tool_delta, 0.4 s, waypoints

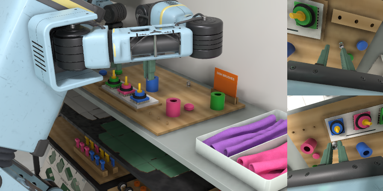R 19 492 1374, 0 100 1, -57 -1 82, 14. L -106 537 1612, 1 100 0, -55 1 83, 30. Base. Camera 612, 0 38 92, 100 0 0

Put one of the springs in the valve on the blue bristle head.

R527512503500501500495 L495522518500500500500 B500500500
